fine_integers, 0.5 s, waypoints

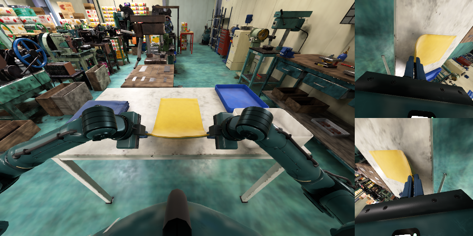R 427 -130 150, 55 21 -81, -82 0 -57, 4. L 427 129 153, 56 -21 -80, 82 0 57, 4. Base. Head 0 40. Camera 114 0 499, 77 0 -64, 0 -100 0
42674,-12982,15015,-18581,17472,-3702,370,42726,12929,15346,18605,17405,3731,395,0,0,0,-15,6972

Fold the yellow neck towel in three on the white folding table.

42003,-13023,22009,-19577,18847,-1800,290,42143,12822,22462,19628,18796,1758,579,8,1,0,9,6972
